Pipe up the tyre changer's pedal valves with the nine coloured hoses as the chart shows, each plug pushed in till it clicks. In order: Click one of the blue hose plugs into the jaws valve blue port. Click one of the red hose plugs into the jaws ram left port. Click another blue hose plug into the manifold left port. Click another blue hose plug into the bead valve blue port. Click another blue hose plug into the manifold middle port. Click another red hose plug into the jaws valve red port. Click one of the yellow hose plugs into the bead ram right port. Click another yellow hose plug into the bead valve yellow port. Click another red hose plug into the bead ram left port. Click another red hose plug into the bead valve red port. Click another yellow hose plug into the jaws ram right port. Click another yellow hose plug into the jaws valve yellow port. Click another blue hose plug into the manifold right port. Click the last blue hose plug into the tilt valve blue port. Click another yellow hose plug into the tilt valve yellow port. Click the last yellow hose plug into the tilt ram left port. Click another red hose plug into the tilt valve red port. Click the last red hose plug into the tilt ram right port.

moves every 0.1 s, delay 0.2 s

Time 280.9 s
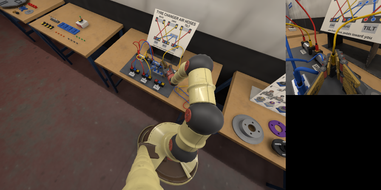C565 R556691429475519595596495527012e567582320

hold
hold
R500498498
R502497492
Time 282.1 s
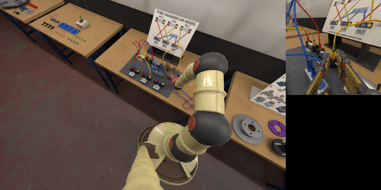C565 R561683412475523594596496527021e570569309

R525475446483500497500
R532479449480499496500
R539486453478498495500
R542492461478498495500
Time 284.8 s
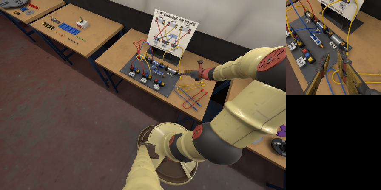C565 R594664377473577558594509532025e577532278

R516515532475503489500
R514516527476505484500
R511519521480506481500
R507526514484506482500
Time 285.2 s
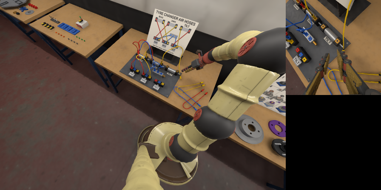C565 R600672391475593527595517528025e581542297

R503529507489504488500
R501528502493502494500
R501518498497501497500
R500508497
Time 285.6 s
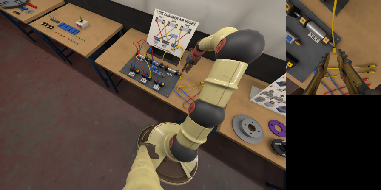C565 R604682397497600504598502518025e579552312

hold
hold
hold
hold
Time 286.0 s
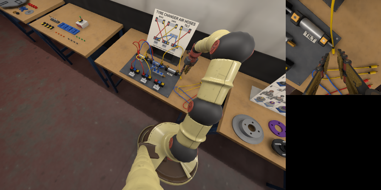C565 R604687397500600501598500518025e578555315

R500511500503500501500
R500524501505499501500
R500533500506498502500
R500532501507498501500
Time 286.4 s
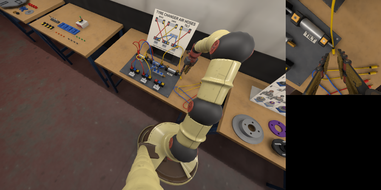C565 R604688398500600502598500518025e579556315

R500526500505499501500
R500519500
R500514500
R500511499
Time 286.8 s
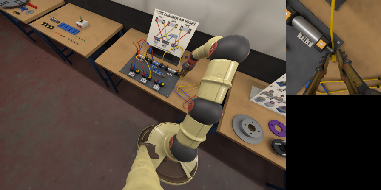C565 R604700399498600509598500520025e581560318

R500505499
hold
R500501499
hold
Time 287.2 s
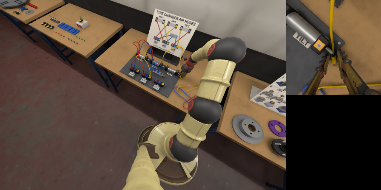C565 R604706399497599510598501520025e582563320

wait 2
R500500499501500499475
hold
R500500499500500500500
hold
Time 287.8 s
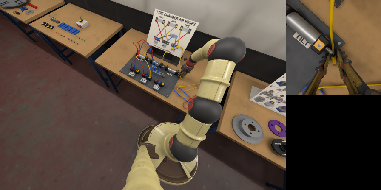C565 R604706399498599510598500520025e582563321

hold
hold
hold
hold
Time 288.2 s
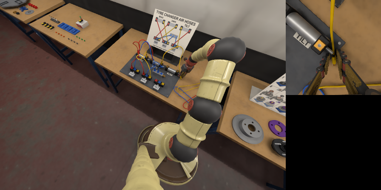C565 R604706399497599510598501520018e582563320

hold
hold
R501499498
R503497495
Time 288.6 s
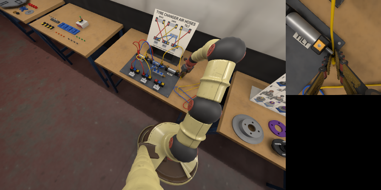C565 R604706399497599510598501520012e582563320

R506494492
R505486492
R501478494
R498471495
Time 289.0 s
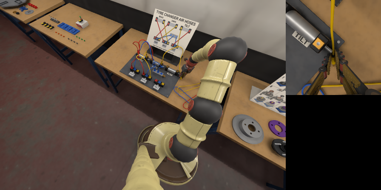C565 R605706397498599510598500520012e582562319

R498466496
R498465496
R499468496500500500500
R499480496
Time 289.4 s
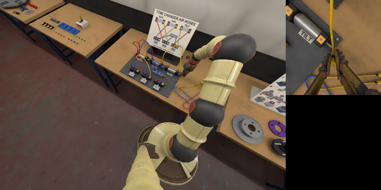C565 R605696396498599510598500520012e581556314

hold
R500499499
hold
hold
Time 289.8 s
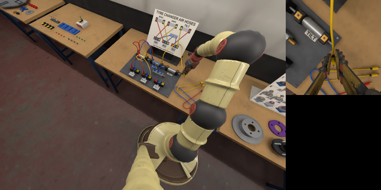C565 R605687395498599510598500520012e580552311

hold
R496482495503501500500
R492467490506502500500
R483452481512506500500
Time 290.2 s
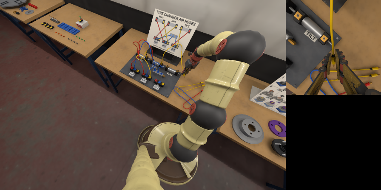C565 R605687395498599510598500520012e579552310

R475451471515510501500
R468450465518513501500
R464453463520514502500
R460457464522514501500
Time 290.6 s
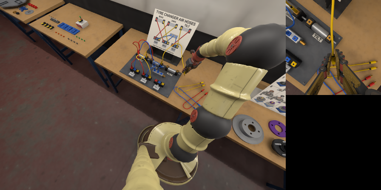C565 R599672388499597525599498512012e573538293

R455461468522513501500
R446474477519509501500
R438487488516505501500
R432500498513502500500e485500492
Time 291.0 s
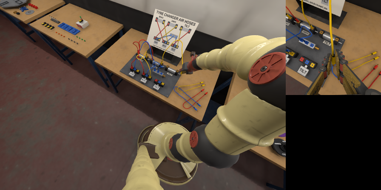C565 R583655375506585553600498492012e560525264

R429503504512501500500e484504503
R428504505511500499500e482506511
R428502504512499499500
R428504503511499498500
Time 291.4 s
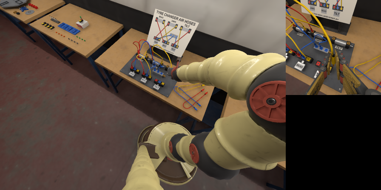C565 R561653373510574567599499485012e553523258

R429505506511499497500
R431508512512501496500
R433510519513503495500
R437512527515506495500
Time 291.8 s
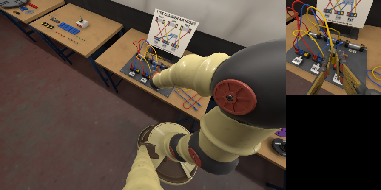C565 R530655375514561578599497484012e543526266

R441513533517509495500
R446515536518512496500
R452518536518513497500
R464522532514511498500
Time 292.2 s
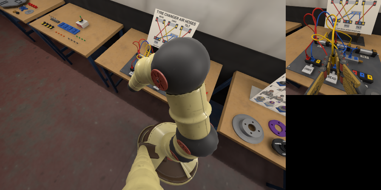C565 R505660385526543586596494474012e520539283

R478525527510508499500
R491524521506505500500
R498521515503502500500
R501513508
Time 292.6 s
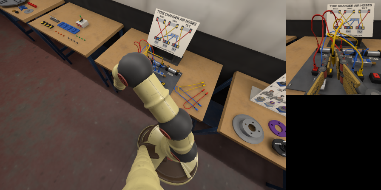C565 R491667396541526587591496459012e499560298

R501504503500500500500
hold
hold
R501499499
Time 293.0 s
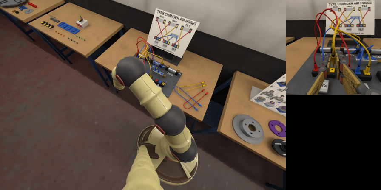C565 R489675402544523587589497455012e495568303

hold
hold
R502498499
hold
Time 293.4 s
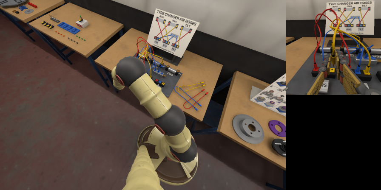C565 R489675402544523587589497455012e495568303

hold
hold
R499510502
R498522504
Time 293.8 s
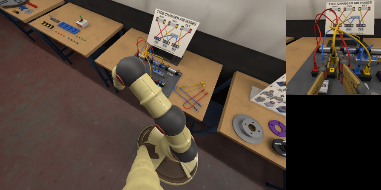C565 R490675402544523587589497455012e496568303

R499527506
R501521507
R505514509
R507508510
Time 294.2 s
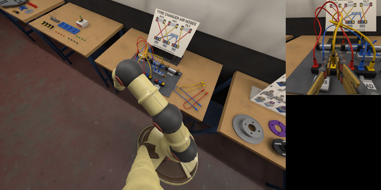C565 R489684404545523587589497455012e493575306

R508504510
R506502509
R504501506
R502500503
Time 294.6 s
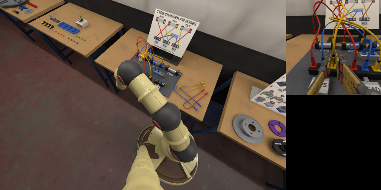C565 R491687408544523587589497455012e494579310

R501499500
hold
hold
hold
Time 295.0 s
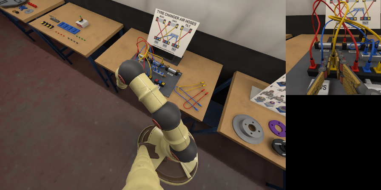C565 R492688410544523587589497455012e494580311

hold
R501497498
hold
hold
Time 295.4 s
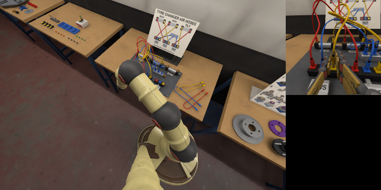C565 R492688410544523587589497455012e494580311

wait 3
R501500499
R501502499
R501503499
R500502499
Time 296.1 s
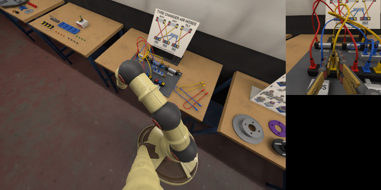C565 R492688410544523587589497455012e494580311

R500501499
hold
R501500498
hold
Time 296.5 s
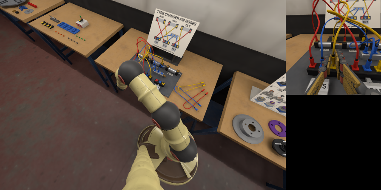C565 R492690410544523587589497455012e494581312

hold
R500501498
R500502498
hold
R500501498
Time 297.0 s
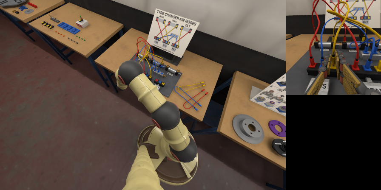C565 R491690410544522587589497455012e493582312

hold
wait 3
R500503499
R500507499
R500509499
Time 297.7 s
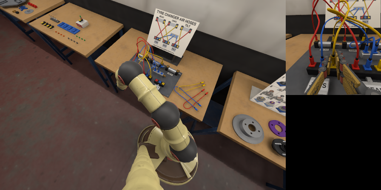C565 R491691410544522587589497455012e493583312

R500510499
hold
hold
hold
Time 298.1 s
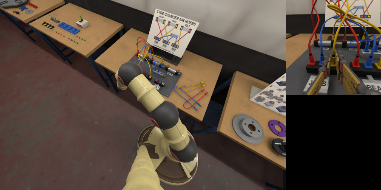C565 R491693411545521587589497455012e492585314

R500506499
hold
hold
R500503499
R500499499
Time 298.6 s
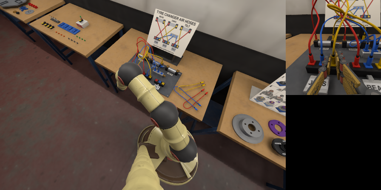C565 R491693411545521587589497455012e492586315

R500498499
R500497499
hold
hold
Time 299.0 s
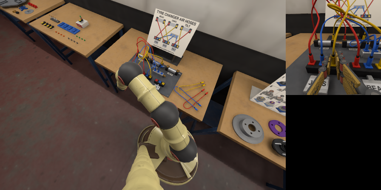C565 R491693411545522587589497455012e492585313

hold
R500498499500500500514
R500499499500500500509
hold
hold
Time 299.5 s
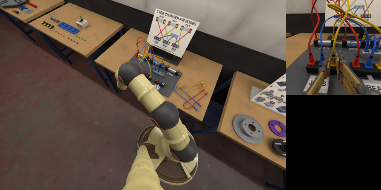C565 R491693410545522587589496455012e493584313

hold
hold
R501497498
R498496493
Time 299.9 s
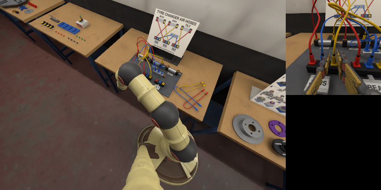C565 R491694410545523587589496455021e493585313

R495494486500499500500
R491487475498496499500
R489482470496494498500
R492484478497495498500
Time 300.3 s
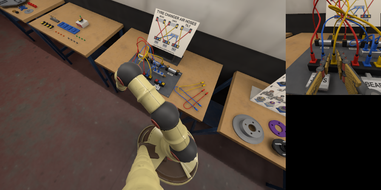C565 R490692407544523587590496456021e492583311

R498493491
hold
hold
hold
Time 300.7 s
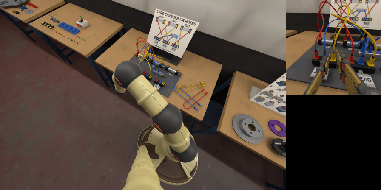C565 R487688401539525589592493461021e492576306

hold
Re511511489
hold
R501498499
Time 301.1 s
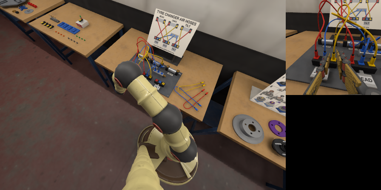C565 R487688401539525588592493461021e492576306

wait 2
R501498498500500500504
R501487490497496500500
R502471476493489498500
R507456466489483497500
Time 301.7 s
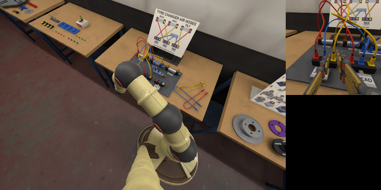C565 R487688400539525588592493461021e492576306

R518453463487482497500
R530455465486482497500
R542465465485483496500
R553476464485485494500
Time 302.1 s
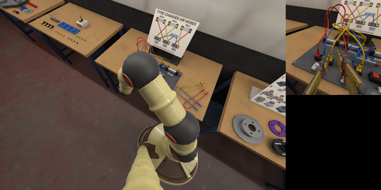C565 R491672388520537590598485484025e505555294

R559486463485487494500
R562491463485489494500
R563493462486491494500
R563494462488493494500
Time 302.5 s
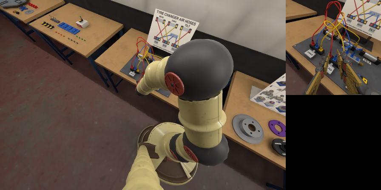C565 R511664374505554584597478509025e530535277

R564494463489494494500
R564494464489494493500
R564493463489495492500
R564494463488496492500
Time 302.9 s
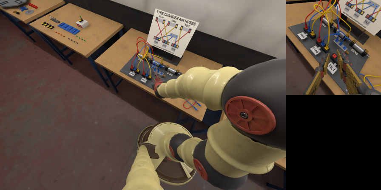C565 R535662359500567574593473524025e548526259

R565496464488497491500
R567499465487498491500
R569505466485499490500
R571510468482498491500
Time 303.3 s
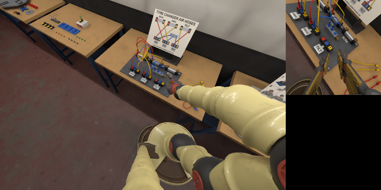C565 R559660345504578563588468534025e554525238

R574515469479497492500
R576517468477497493500
R575520466475496492500
R571519468474495493500
